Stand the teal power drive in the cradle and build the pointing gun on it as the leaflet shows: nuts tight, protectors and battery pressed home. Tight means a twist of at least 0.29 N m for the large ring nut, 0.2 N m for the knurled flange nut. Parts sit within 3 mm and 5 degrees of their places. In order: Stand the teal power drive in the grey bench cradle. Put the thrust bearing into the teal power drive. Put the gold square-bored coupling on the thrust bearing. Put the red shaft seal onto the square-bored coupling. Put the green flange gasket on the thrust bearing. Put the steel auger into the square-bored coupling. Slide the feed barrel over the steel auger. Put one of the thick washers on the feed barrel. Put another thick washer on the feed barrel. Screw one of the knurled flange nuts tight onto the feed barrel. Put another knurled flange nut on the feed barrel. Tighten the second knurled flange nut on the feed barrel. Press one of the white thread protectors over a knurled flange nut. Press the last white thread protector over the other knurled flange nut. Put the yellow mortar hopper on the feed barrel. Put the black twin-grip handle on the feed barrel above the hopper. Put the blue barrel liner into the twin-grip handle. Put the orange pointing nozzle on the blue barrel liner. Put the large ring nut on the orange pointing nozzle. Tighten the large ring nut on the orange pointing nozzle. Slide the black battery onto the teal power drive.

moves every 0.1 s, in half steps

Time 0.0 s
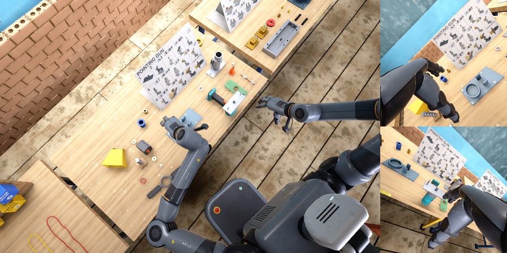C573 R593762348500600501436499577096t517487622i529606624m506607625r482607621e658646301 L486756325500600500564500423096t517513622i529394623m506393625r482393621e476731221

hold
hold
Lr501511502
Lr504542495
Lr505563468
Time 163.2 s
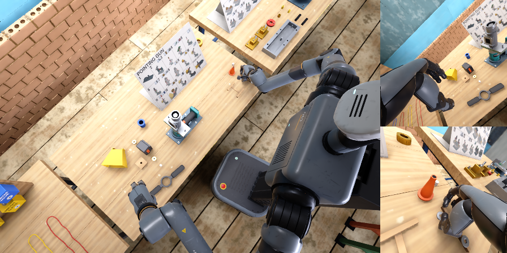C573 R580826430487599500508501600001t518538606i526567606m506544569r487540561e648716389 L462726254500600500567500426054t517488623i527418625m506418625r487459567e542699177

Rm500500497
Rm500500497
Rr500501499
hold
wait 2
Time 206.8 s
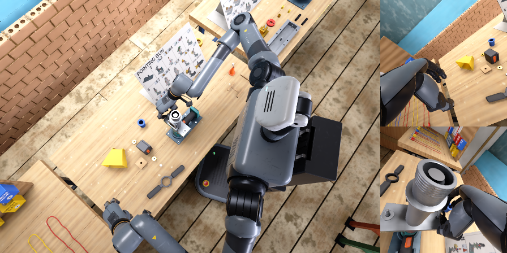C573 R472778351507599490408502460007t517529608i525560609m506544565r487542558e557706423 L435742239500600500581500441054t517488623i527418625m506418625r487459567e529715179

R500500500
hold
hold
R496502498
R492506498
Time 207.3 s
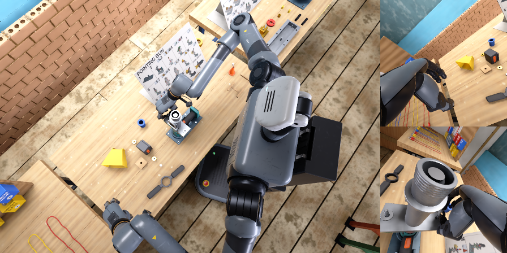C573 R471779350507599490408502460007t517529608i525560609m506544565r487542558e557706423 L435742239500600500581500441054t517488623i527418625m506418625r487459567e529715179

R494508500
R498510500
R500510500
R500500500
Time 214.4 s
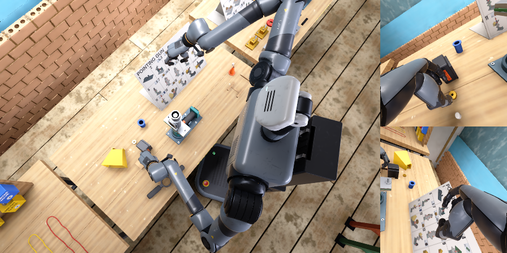C573 R484747409500600498401500490016t517524608i526568609m506544575r487540566e588660418 L450810302509598515582501443037t517480624i526426624m506426625r487460567e525752214

R514472556504508500500 L502534502
R510480540502506500500 L500520498
R506488526502504500500
R502494512
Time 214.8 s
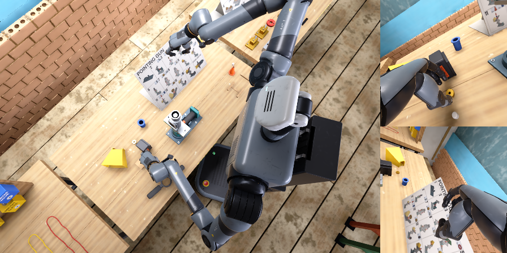C573 R486743417499600500400499494016t517524608i526568609m506544575r487540566e591656415 L450813302509598515582501443037t517480624i526426624m506426625r487460567e526753216

R502498504500502500500
hold
hold
L502510500500500498500
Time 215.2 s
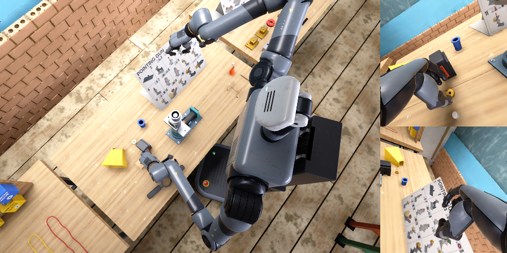C573 R486743417499600500400499494016t517524608i526568609m506544575r487540566e592656415 L450813302509598515582501443037t517480624i526426624m506426625r487460567e526753216

L502520500
L502528500
L502530498
L502526498
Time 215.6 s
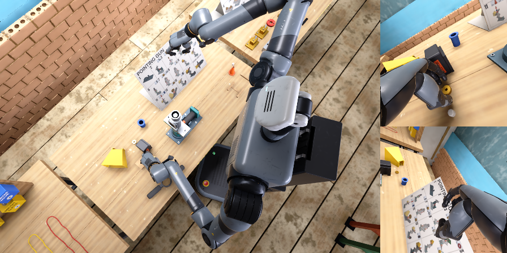C573 R486743417499600500400499494016t517524608i526568609m506544575r487540566e592656415 L451819302510598515582500443037t517480624i526426624m506426625r487460567e526754217

L500520500
L500510500
hold
Lt500496500i500502500m500502500
Lt500494500i500504500m500505500
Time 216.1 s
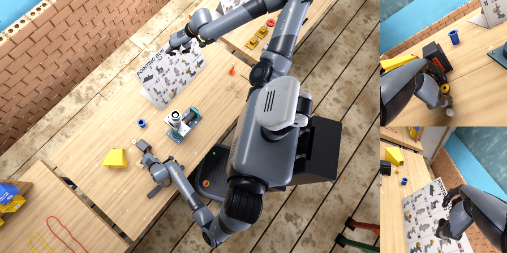C573 R486743417499600500400499494016t517524608i526568609m506544575r487540566e591656415 L451821302510598515582500443036t517479624i526426624m506426624r487460567e526754218

hold
Lt500495500i500504500m500505500
Lt500496500i500504500m500505500
Lt500496500m500505500
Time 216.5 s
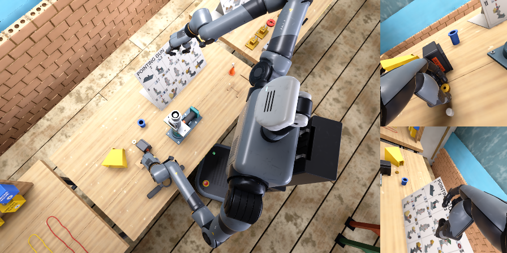C573 R486743417499600500400499494016t517524608i526568609m506544575r487540566e591656415 L451821302510598515582500443024t517472624i526431624m506433624r487460567e526754218

Lt500496500i500504500m500505500
Lt500496500i500503500m500505500
Lt500496500i500504500m500505500
Lt500499500i500499501m500501500
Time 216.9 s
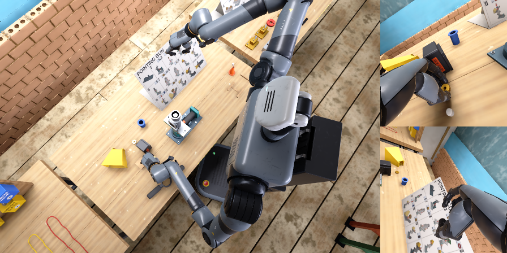C573 R486743417499600500400499494016t517524608i526568609m506544575r487540566e591656415 L451821302510598515582500443017t517470624i525435625m506438625r487460567e526754218

Lt501495499i500501500m500501499r500500499
Lt501491497i500503499m500503498r500500497
Lt501489497i500504499m500505498
Li500504499r500500497
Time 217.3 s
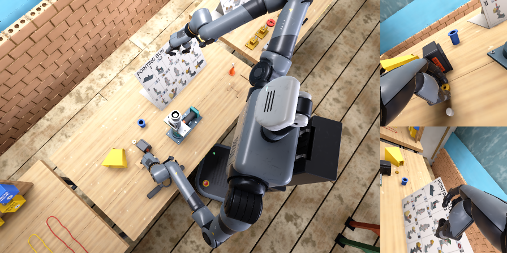C573 R486743417499600500400499494016t517524608i526568609m506544575r487540566e591656415 L451821302510598515582500443015t517468623i525435625m506437624r487460564e526754218

Lt501490497i500505498m500506498r500500497
Lr500500497
Lt500490497r500500497
L500498500
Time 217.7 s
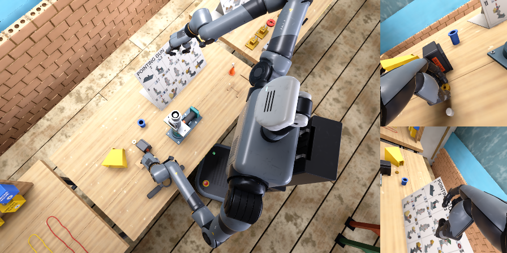C573 R486743417499600500400499494016t517524608i526568609m506544575r487540566e591656415 L451821302510598515582500443015t517468623i525435624m506438624r487460560e526754218

L500484500i500505499r500499497
L500466500
L500440500502508500500
L502420504502516502500r500499499
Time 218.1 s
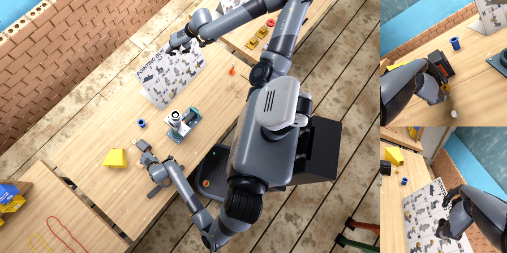C573 R486743417499600500400499494016t517524608i526568609m506544575r487540566e591656415 L451811302510598515580501440015t516468623i525435624m506437625r487459558e525752215

L506418516502526502500
L512428530500532500500
L516436540500536498500
L520438546500538498500
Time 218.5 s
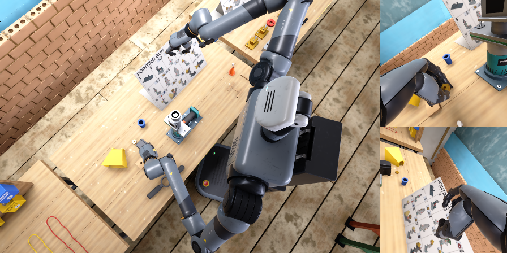C573 R486743417499600500400499494016t517524608i526568609m506544575r487540566e591656415 L454796309513598513563502422015t516468623i525435624m506437625r487458557e516747210

L522438548500538500500
L520438548500538500500
L520438546500538500500
L520438546500538500500
